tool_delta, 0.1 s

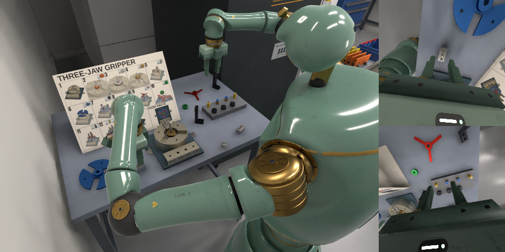R 98 512 932, 0 100 0, 89 0 45, 43. L -175 616 528, 0 100 -1, -54 1 84, 32. Base. Camera 685, 0 67 75, 100 0 0

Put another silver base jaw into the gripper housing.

L502501511 B500500500
